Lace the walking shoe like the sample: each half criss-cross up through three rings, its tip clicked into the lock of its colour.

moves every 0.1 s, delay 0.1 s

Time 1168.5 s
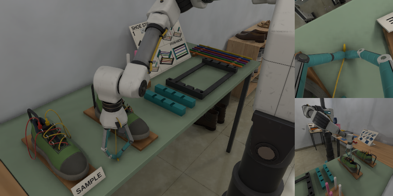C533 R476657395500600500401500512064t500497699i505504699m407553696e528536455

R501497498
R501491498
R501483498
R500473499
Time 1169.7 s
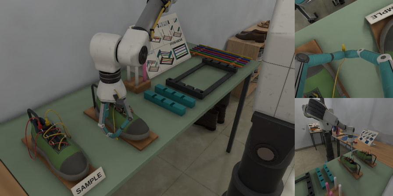C533 R476632396499600500401499513065t500496699i505503699m407553696e530520460

R499459503498500499500
R499459505498500498500
R498458505497500498500
R497458505
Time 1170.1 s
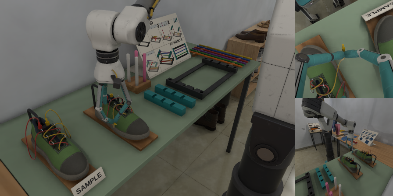C533 R475620398500600498401500513065t500496699i505503699m407553696e533512462

R497458505498500498500
R497458504498500499500e509477504
R497458504498500499500
R497458504498500499500
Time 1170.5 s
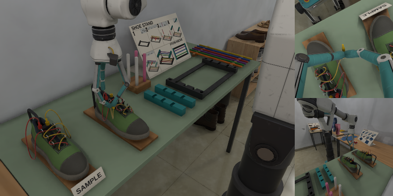C533 R475607400501600495401502513065t500496699i505503699m407553696e536505464

R497458503497500498500
R497458503
R498459503498500498500
R499459503498500499500e509482502
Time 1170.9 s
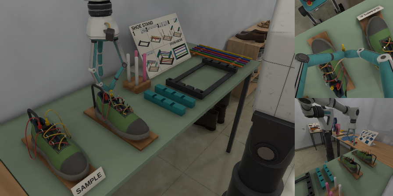C533 R474591401503600492401504513065t500496699i505503699m407553696e540498465

R500460503498500499500
R499459504497500499500
R500460504498500498500
R499465503498500498500
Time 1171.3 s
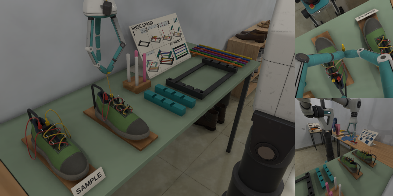C533 R473579403504599490401505513065t500496699i505503699m407553696e543492466

R500472502
R500483501
hold
hold
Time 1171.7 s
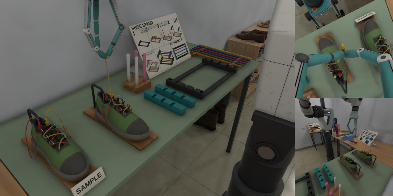C533 R473567404505599488401507513065t500496699i505503699m407553696e544489466

hold
hold
R500497497499500500500
R500496496
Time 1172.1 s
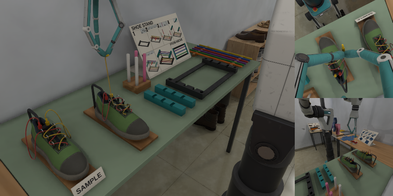C533 R473567404505599488401507513065t500496699i505503699m407553696e544488466

R500493496498501500500
R500491495498501499500
R500489494497501499500e502496499
R500489493497501499500
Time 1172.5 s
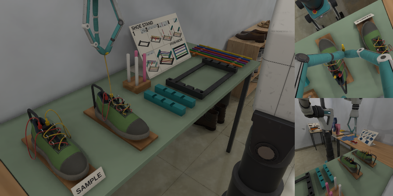C533 R473565403506599486401508513065t500496699i505503699m407553696e544488466

R500489493497502499500
R500490494
R501491495498501499500
R500493496498501499500
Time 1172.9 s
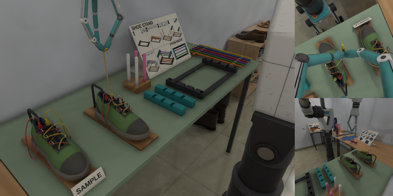C533 R473561401507598482402509515065t500496699i505503699m407553696e545487465

R500495497
hold
hold
hold
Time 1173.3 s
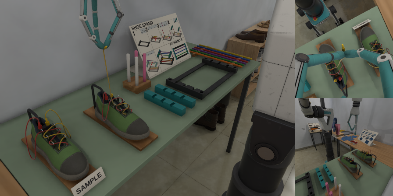C533 R473560401507598480402510515065t500496699i505503699m407553696e545487465

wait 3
R499504499501496501500
R498509501502492501500
R496517502503487502500
R494522504503484503500
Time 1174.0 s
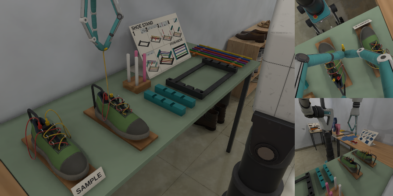C533 R473561401507598481401510512065t500496699i505503699m407553696e544487465

R493526504504481503500
R493526504504480504500
R493526504505480504500
R493525504505480504500e493512499
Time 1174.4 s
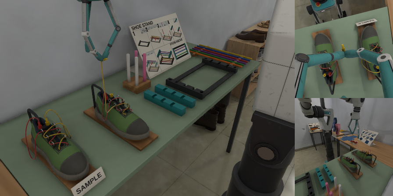C533 R470571404507599487401506489065t500496699i505503699m407553696e541492465

R493526505505480504500
R493526504504480504500
R493528504504479504500
R493527503504479504500
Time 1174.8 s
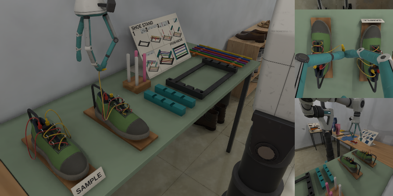C533 R468580406505600494406503466065t500496699i505503699m407553696e538497464

R494525504504480504500
R496523505504480504500
R497520507504480505500e503509505
R498519508503480505500
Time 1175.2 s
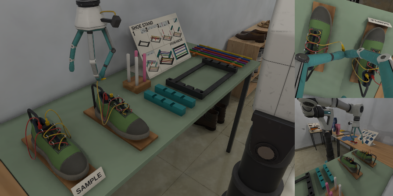C533 R466589409502600499417501445065t500496699i505503699m407553696e537502464

R499518509503480505500
R499518508503480505500
R499517508503480505500
R499517508502480505500
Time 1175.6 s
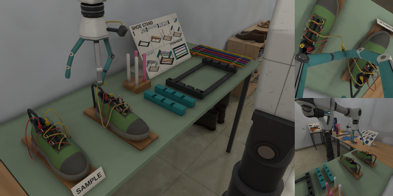C533 R465594412496600502430499429065t500496699i505503699m407553696e538505466

R499516509502480505500
R499517510503480505500
R500517509503479505500
R500518509503479505500e511509509
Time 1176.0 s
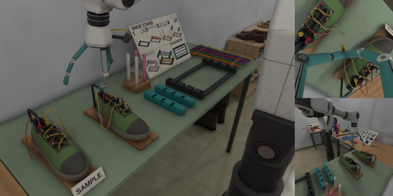C533 R464601416489599503451497413065t500496699i505503699m407553696e541509469

R500518508502480505500
R500517509502480505500
R501516509502480506500
R502514511502480506500
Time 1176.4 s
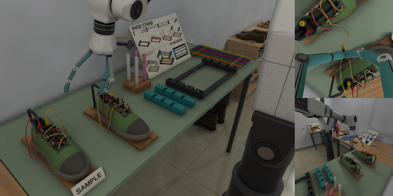C533 R463607420483599502474498403065t500496699i505502699m407553696e545512472

R505512512501480506500
R506510513500480506500
R507509513500480507500
R507509513499480507500
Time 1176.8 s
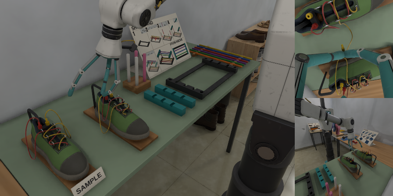C533 R464611423477597499495498400065t500496699i506502699m407553696e551516476

R507509514499480507500e527505514
R506508514499480506500
R506508514500480506500
R507509513500481506500
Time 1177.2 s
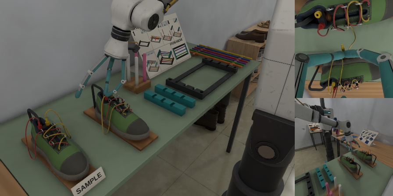C533 R466615429470595491521497402065t500496699i506502699m407553696e560517481

R506507512500484506500
R505505509500487505500
hold
R501501501500496501500
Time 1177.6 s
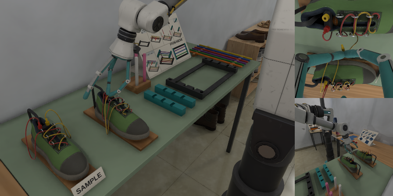C533 R468617433466593485539499408065t500496699i506502699m407553696e567519484

hold
R500499499
hold
hold
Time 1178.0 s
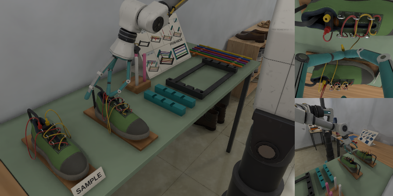C533 R468618433466593484541499409065t500496699i506502699m407553696e568519484

hold
hold
hold
hold
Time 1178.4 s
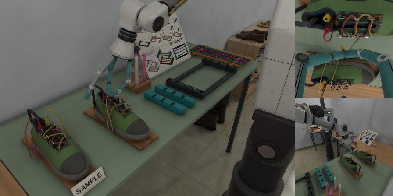C533 R468617433466593484541499409065t500496699i506502699m407553696e568519484

R501501500
R502503501
R504506504500501501500
R505507506
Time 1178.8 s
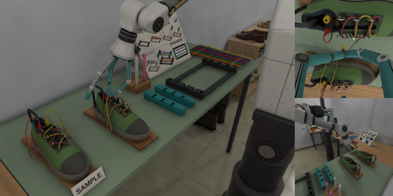C533 R468618433466593484541499409065t500496699i506502699m407553696e569520484

R506508508499501501500
R506508509499501501500
R505510508
R504511507500501501500
